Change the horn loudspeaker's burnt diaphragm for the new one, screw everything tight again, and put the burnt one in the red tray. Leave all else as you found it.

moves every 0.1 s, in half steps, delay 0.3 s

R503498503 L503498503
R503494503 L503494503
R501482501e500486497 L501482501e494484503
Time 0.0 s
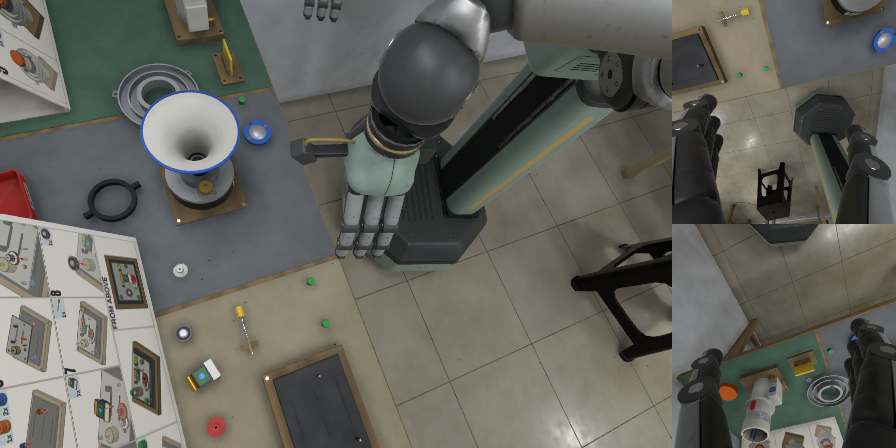C567 R525641421500600500507500400126t500425645i523574647m500574647r477574647e556560487 L535623310500600500493500600126t500576645i523426647m500426647r477426647e612537308

R501466501e497468497 L501464501e493468502
R503452503e500456497 L503450503e494456503
R503448503e500456497 L503446503e494454506
R503450503e500458497 L503450503e494456506
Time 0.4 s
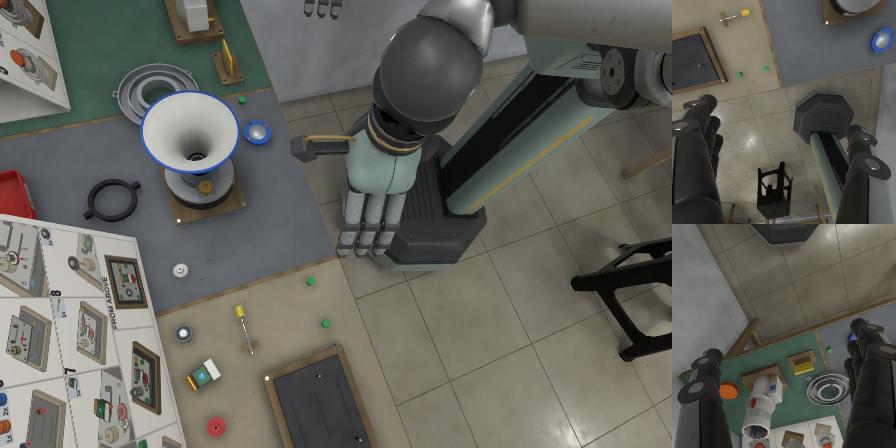C567 R525638421500600500507500400126t500425645i523574647m500574647r477574647e556559487 L535620310500600500493500600126t500576645i523426647m500426647r477426647e612535308

R503454503e500458497 L503454503e494458503
R503458503e500460497 L503456503e494460503
R501458501e500460497 L503456503e494460503
R501460501e497462497 L503460503e493462502
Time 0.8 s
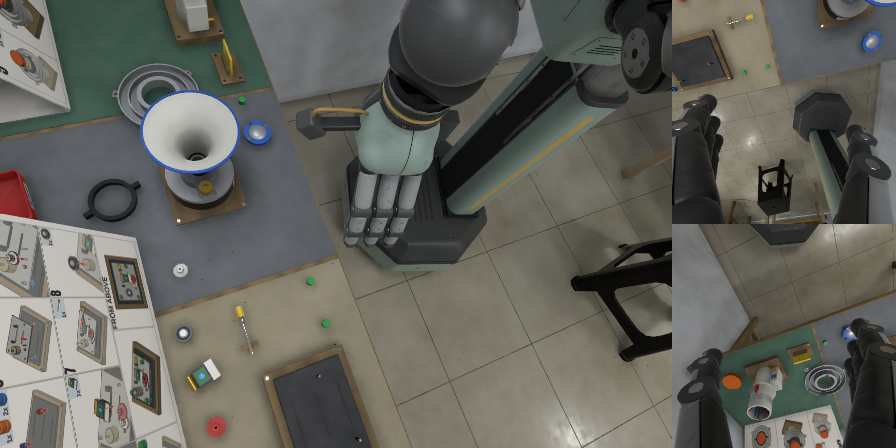C567 R525627421500600500507500400126t500425645i523574647m500574647r477574647e557549487 L535609310500600500493500600126t500576645i523426647m500426647r477426647e612525308

R503462503e497464497 L503462503e492462500
R503470503e496466499 L501470501e491464497
L503484503e491482497
hold
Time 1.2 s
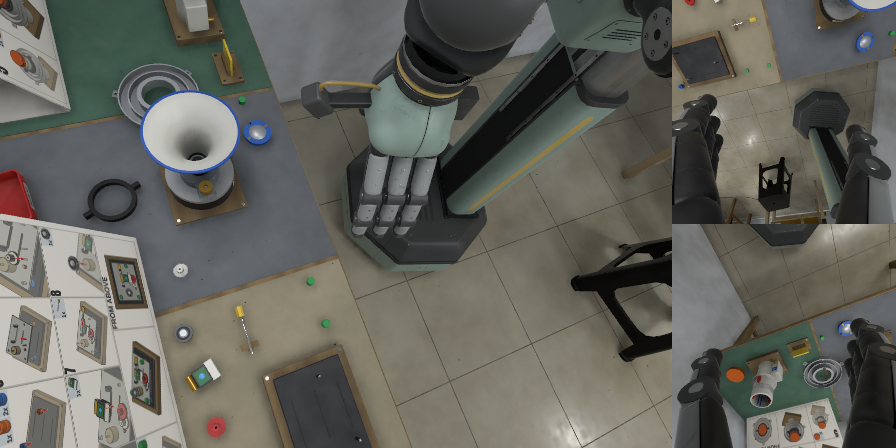C567 R525619421500600500507500400126t500425645i523574647m500574647r477574647e557540487 L535601310500600500493500600126t500576645i523426647m500426647r477426647e612517308

hold
hold
R503496503
hold
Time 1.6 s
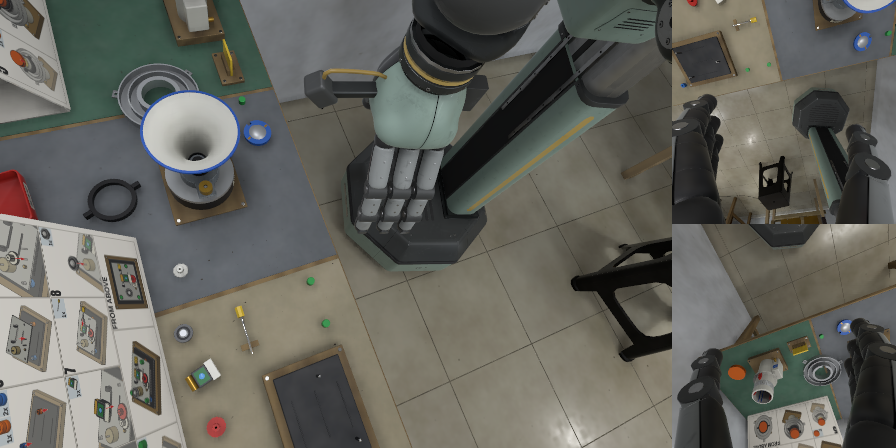C567 R525616421500600500507500400126t500425645i523574647m500574647r477574647e556536487 L536598310500600500493500600126t500576645i523426647m500426647r477426647e612512308

B504503503
L501498501 B512508509
B522514516
B531520523
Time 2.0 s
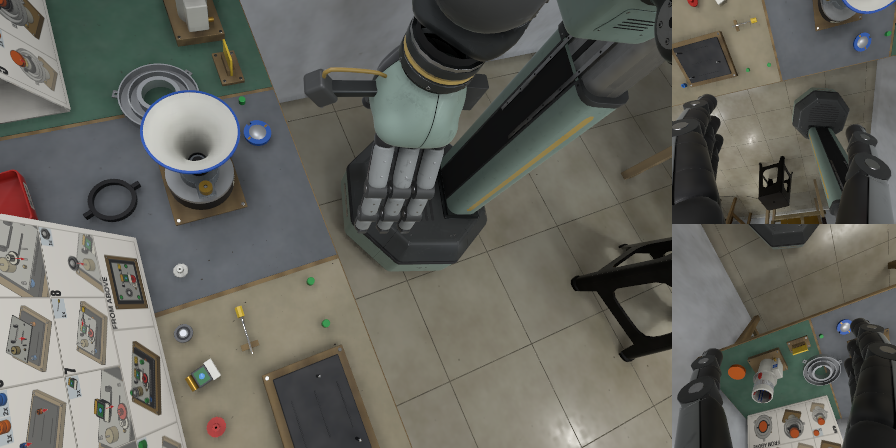C567 R525616421500600500507500400126t500425645i523574647m500574647r477574647e556536487 L536598310500600500493500600126t500576645i523426647m500426647r477426647e612512308

B538525528
B543530532
B547533536
B550534538
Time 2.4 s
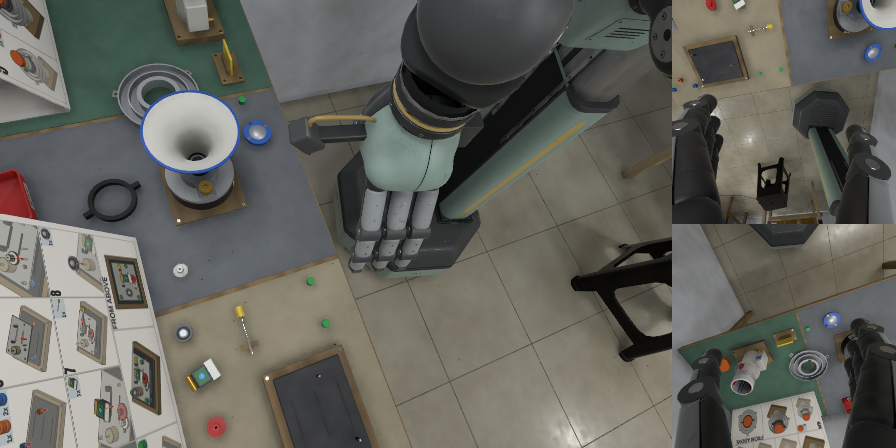C567 R515616407500600500512500401126t500425645i523574647m500574647r477574647e545536476 L532598296500600500488500599126t500576645i523426647m500426647r477426647e608512300

B550534538
B548533536
B546531534
B541527531
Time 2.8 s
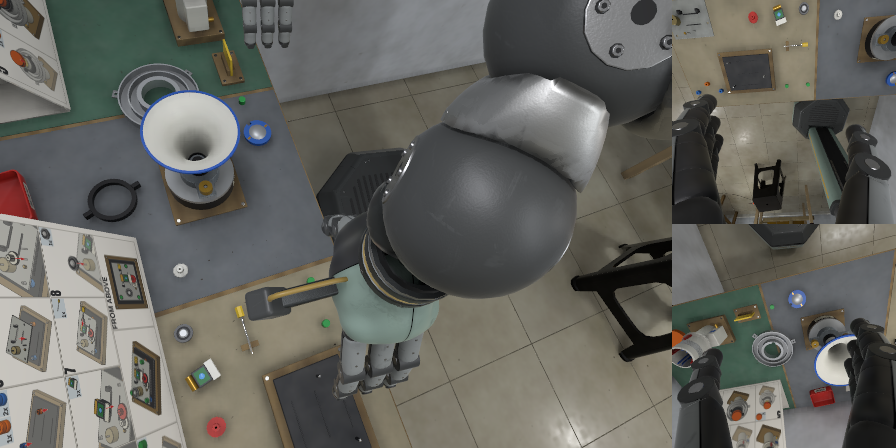C567 R498616376500600500523500403126t500425645i523574647m500574647r477574647e521536449 L526598267500600500477500597126t500576645i523426647m500426647r477426647e603512280

B534523526
B526518520
B517511513
B508505506
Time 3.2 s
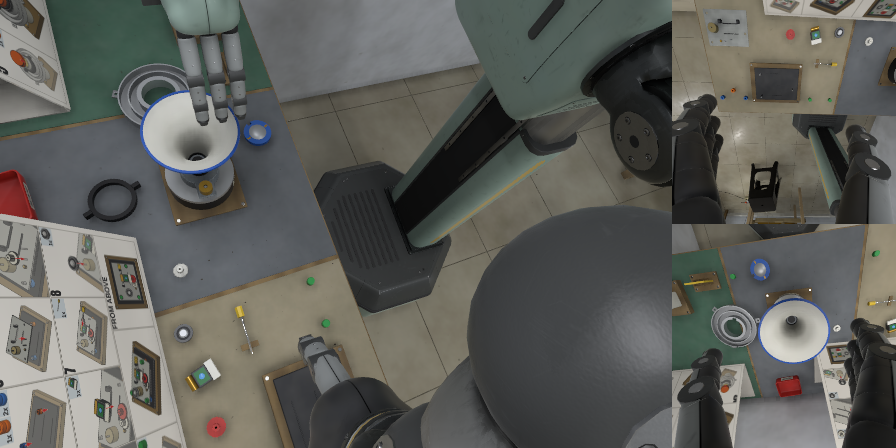C567 R485616345500600501533500405126t500425645i523574647m500574647r477574647e500536421 L524599240500600501467500595126t500576645i523426647m500426647r477426647e599512261

hold
hold
hold
hold
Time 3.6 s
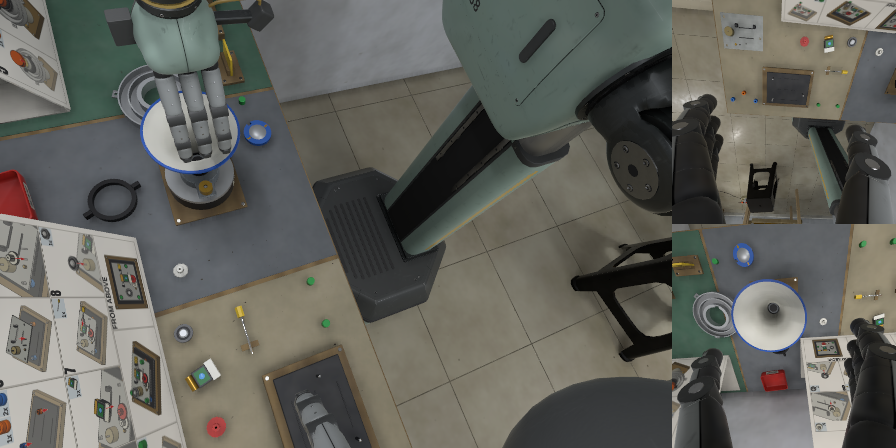C567 R482616335500600501536500407126t500425645i523574647m500574647r477574647e493535409 L524598232500600500464500593126t500576645i523426647m500426647r477426647e599512252

hold
hold
hold
hold
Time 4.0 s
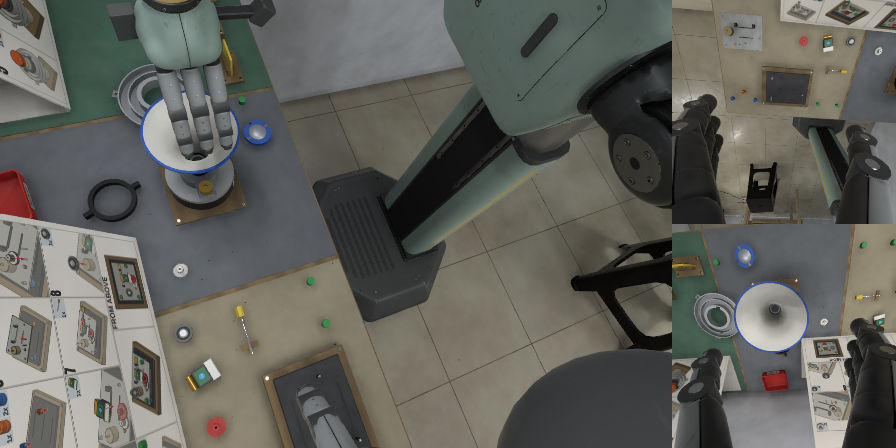C567 R482616336500600500536500407126t500425645i523574647m500574647r477574647e493536408 L524598232500600500464500593126t500576645i523426647m500426647r477426647e598512252

hold
hold
L503500500
L504502496500498500500
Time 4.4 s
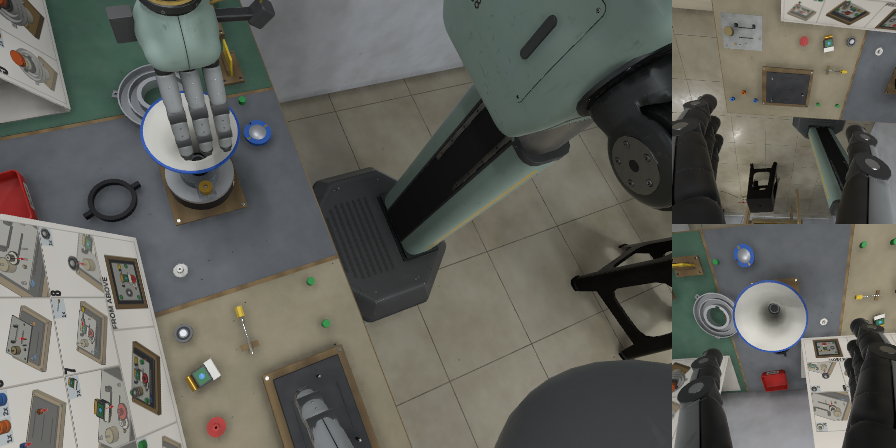C567 R482616336500600500536500407126t500425645i523574647m500574647r477574647e493536408 L524598232500600500464500593126t500576645i523426647m500426647r477426647e598512252

L507504490500494503500
L511508483500492506500e511504494
L516512477502490507500e515502495
L519516471502486507500e521504492
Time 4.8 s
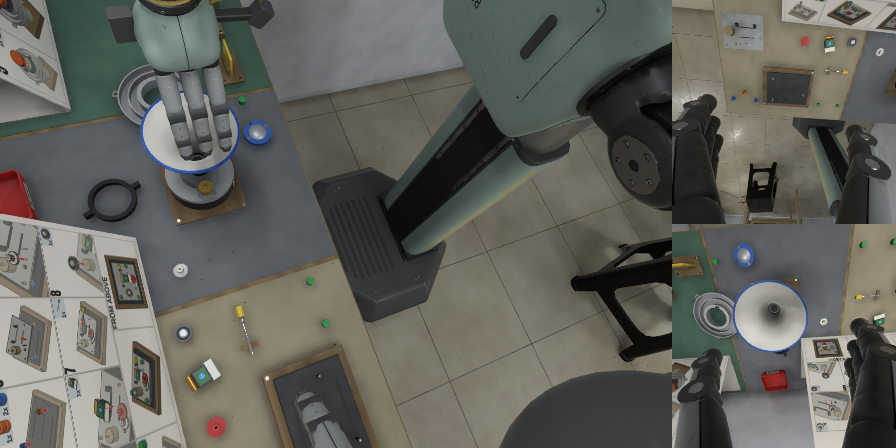C567 R482616336500600500536500407126t500425645i523574647m500574647r477574647e493536408 L525599231500600500463500593126t500576645i523426647m500426647r477426647e598512252

L522522468502482510500e527510487
L526528464503480511500e532512484
L530534462505478513500e536514482
L530540462507474515500e541518481
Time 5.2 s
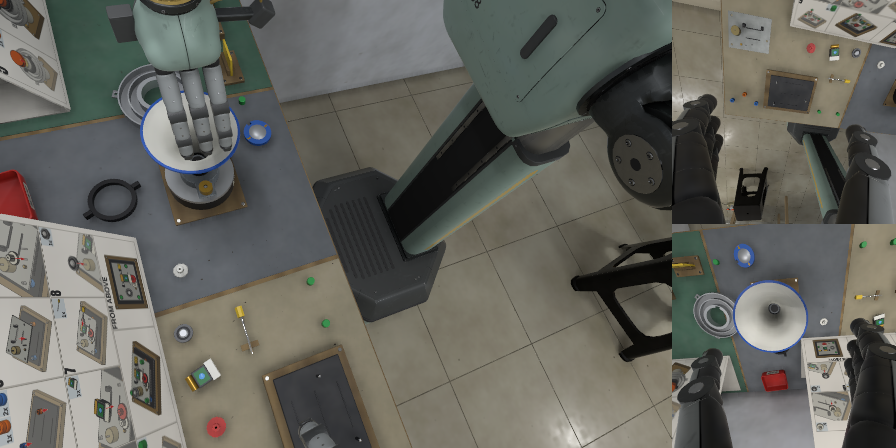C567 R482616336500600500536500407126t500425645i523574647m500574647r477574647e493536408 L528602225495600501455497589126t500576645i523426647m500426647r477426647e603513250

L533546465509472517500e546524481
L535552469512470517500e548528479
L535558478515468519500e550532479
L532562486518466522500e552536478
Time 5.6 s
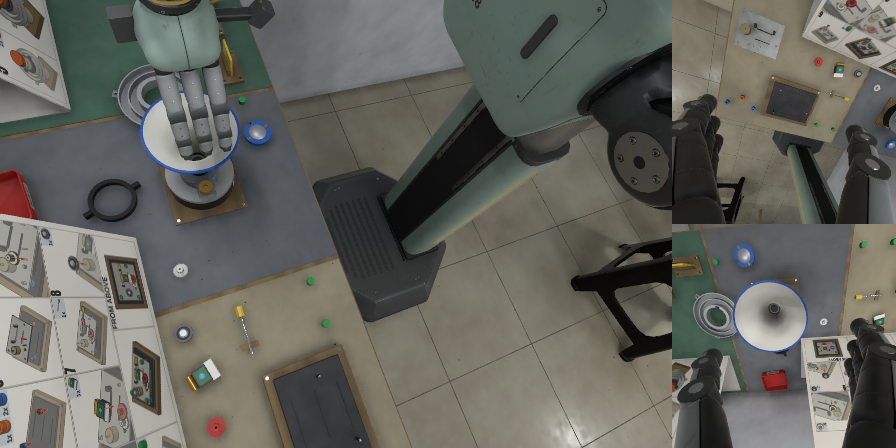C567 R482616336500600500536500407126t500425645i523574647m500574647r477574647e493536408 L533611217484599504441487580126t500576645i523426647m500426647r477426647e612516247

L530568498520464522500e552542478
L524568506525464523500e549546478
L519570518529464525500e549552478
L512568531532462525500e546556478
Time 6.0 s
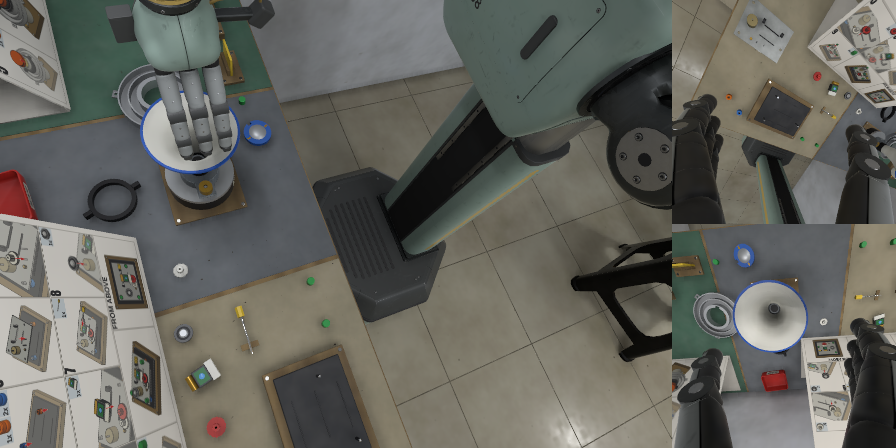C567 R482616336500600500536500407126t500425645i523574647m500574647r477574647e493536408 L540624212468594510427469560126t500576645i523426647m500426647r477426647e624523243

L507566542536462523500e540562478
L500562552540462525500e539564479
L493556562542462526500e535568481
L487544565543462524500
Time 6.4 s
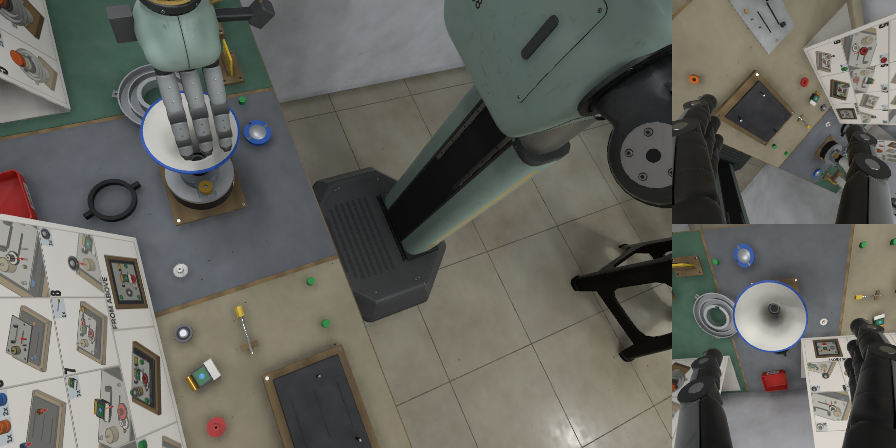C567 R482616336500600500536500407126t500425645i523574647m500574647r477574647e493536408 L543639216449584519422445529126t500576645i523426647m500426647r477426647e635533238

L485536571547464523500
L482528574549466521500e515572484
L481520575550466520500e515570487
L481512573551466519500e508568488
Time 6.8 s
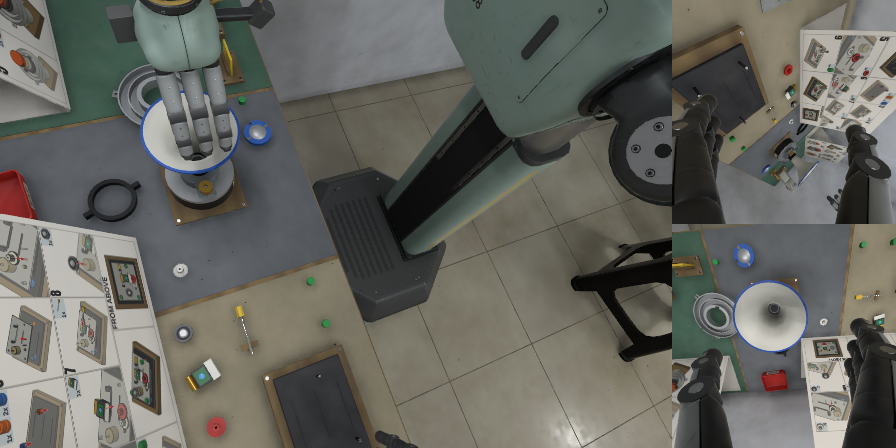C567 R482616336500600500536500407126t500425645i523574647m500574647r477574647e493536408 L540650229428565526431429486126t500576645i523426647m500426647r477426647e642547235

L482506568551470519500e498566487
L483498564548472516500e498558490
L484494560548474513500e493556490
L489492555547476512500e487552490
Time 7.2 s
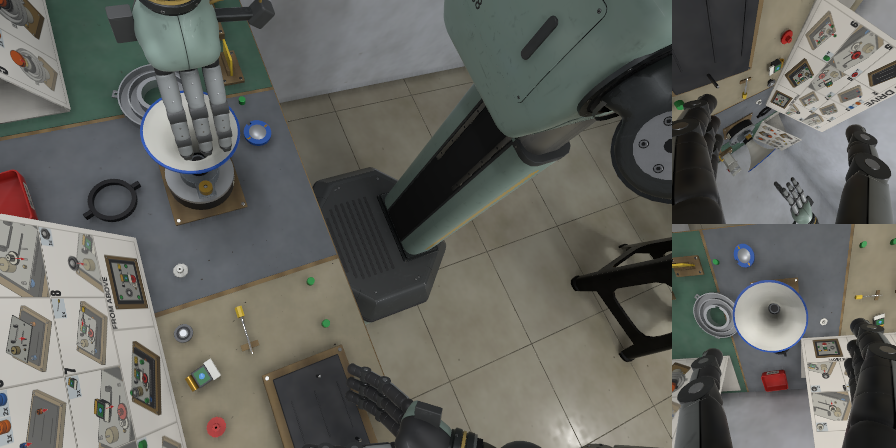C567 R482616336500600500536500407126t500425645i523574647m500574647r477574647e493536408 L535654245414543526450434444126t500576645i523426647m500426647r477426647e646561232

L493492548544478512500e486546492
L494490541541480509500e484542493
L494488536538484509500e486536495
L498490531534486508500
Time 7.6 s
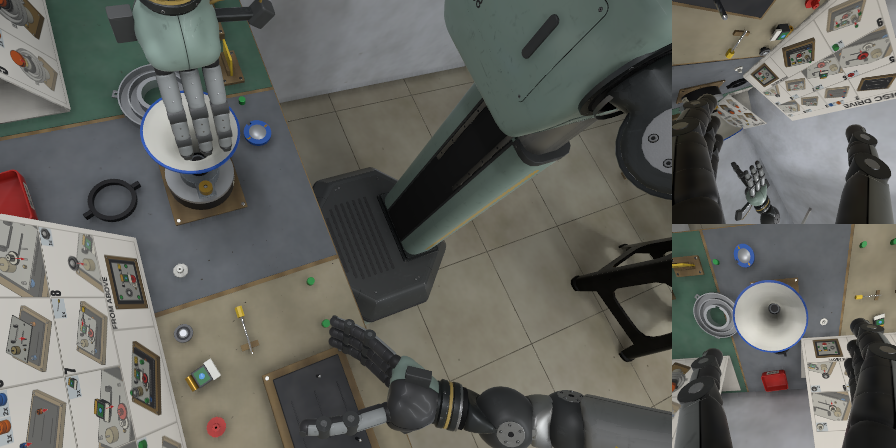C567 R482616336500600500536500407126t500425645i523574647m500574647r477574647e493536408 L532653257406526521469456416126t500576645i523426647m500426647r477426647e644572230

L499490524530486506500
L502492521526488502500
L502492518521492504500
L502494513516494504500
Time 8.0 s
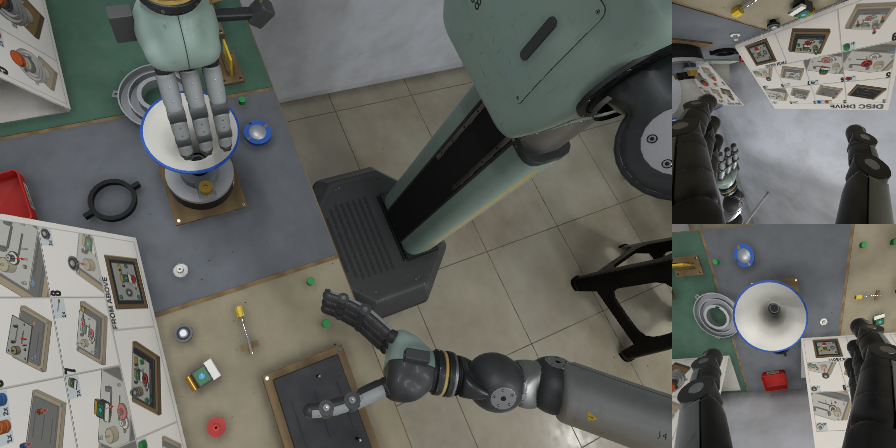C567 R482616336500600500536500407126t500425645i523574647m500574647r477574647e493536408 L531650263402515515482480404126t500576645i523426647m500426647r477426647e641580229

L500496508510496501500
L502498507507498501500
L502498504
hold
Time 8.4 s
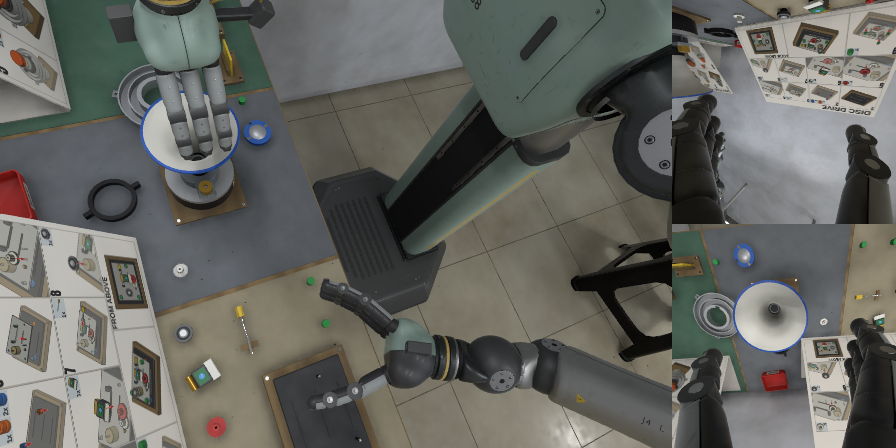C567 R482616336500600500536500407126t500425645i523574647m500574647r477574647e493536408 L531649266401511511488494401126t500576645i523426647m500426647r477426647e639584228

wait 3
L502496504
hold
hold
L503498503
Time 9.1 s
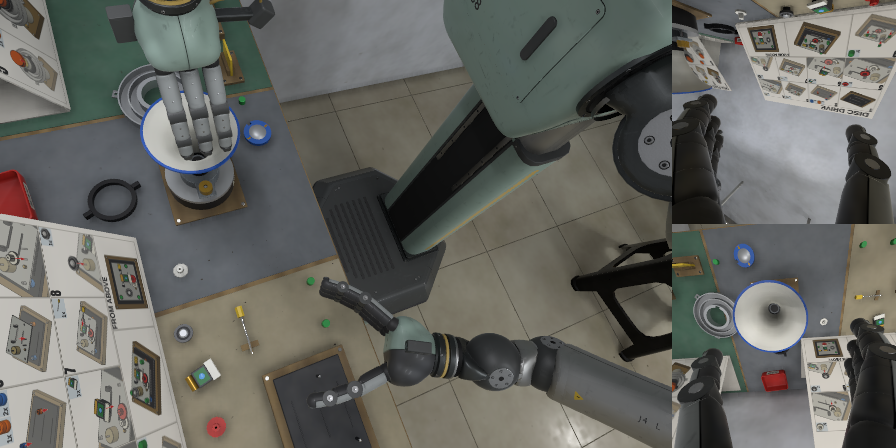C567 R482616336500600500536500407126t500425645i523574647m500574647r477574647e493536408 L531649266401511511489496401126t500576645i523426647m500426647r477426647e639585228

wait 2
Rt500496498i500504498m500504498r500504498
Rt500488493i500512494m500512494r500512494
Rt500479486i500522488m500522488r500522488
Rt500477482i500524484m500524484r500524484
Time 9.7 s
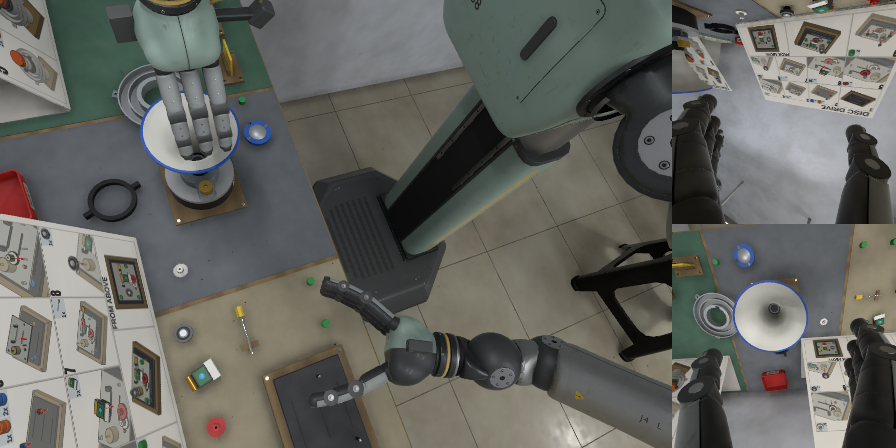C567 R482616336500600500536500407126t500425645i523574647m500574647r477574647e493536408 L531649266401511511489496401126t500576645i523426647m500426647r477426647e639584228

Rt500482485i500517487m500517487r500517487
Ri500509492m500509492r500509492
hold
hold
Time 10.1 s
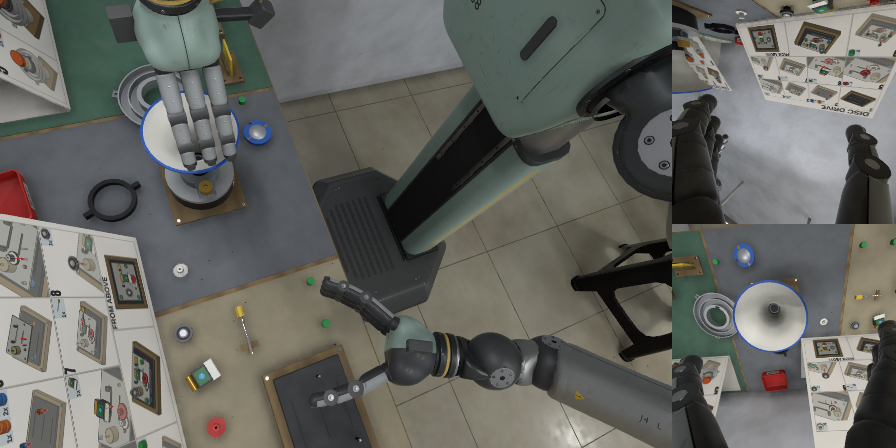C567 R482616336500600500536500407126t500406632i523596634m500596634r477596634e493536408 L531649266401511511489496401126t500576645i523426647m500426647r477426647e639584228

R500512506500522500500t500501501i500499501m500499501r500499501e501496499
R497526509500548500500t500505504i500495503m500495503r500495503e504490501
R495536511500566500500t500509508i500491506m500491506r500491506e510484501
R495542511499576501500t500511509i500488507m500488507r500488507e510486501
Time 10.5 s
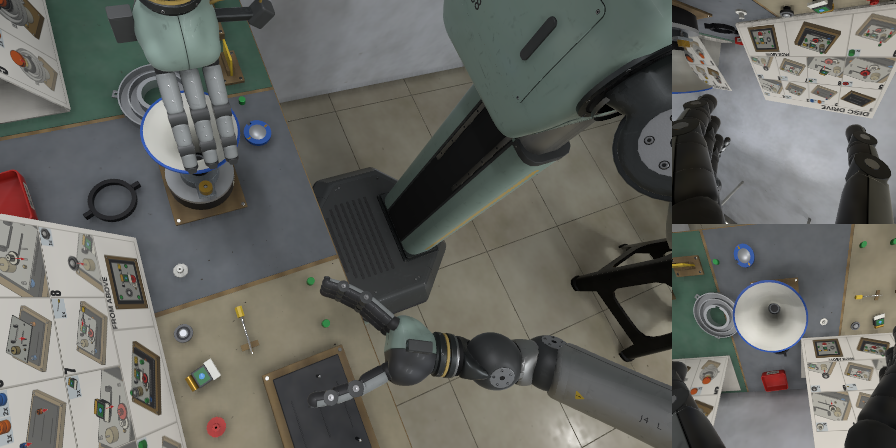C567 R482616336500600500534500406126t500398625i523601629m500601629r477601629e493536408 L531649266401511511489496401126t500576645i523426647m500426647r477426647e639584228

R495544511499580501500t500511509i500488508m500488508r500488508e496506502
R495544511499580501500t500502502i500500499m500500499r500500499e483528503
R496544513499580499500t500513508i500494503m500494503r500494503e478540506
R496542513499580499500t500502501i500497502m500497502r500497502e479542508
